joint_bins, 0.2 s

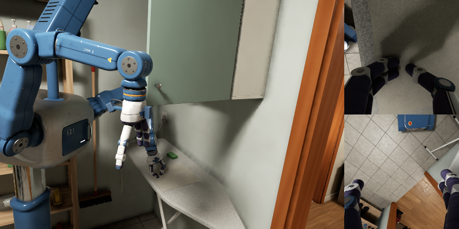R joints 162 0 81 0 -81 -90, 545 -226 1329, 0 0 -100, 0 100 0, 126, tips 0 -75 146, 12 74 147, -12 74 147. L joints 132 56 125 -129 -41 -56, 413 408 898, 21 20 -96, 68 68 29, 10, tips 0 15 145, 12 -11 145, -12 -11 145. Torso joints 831. Camera 800 -769 1601, -26 93 -26, 96 29 7

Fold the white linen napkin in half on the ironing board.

128 128 128 128 128 128 255 128 128 128 128 128 128 128 128 128 131 132 130 130 125 124 100 128 128 128 128 127 128 128 127 128 128
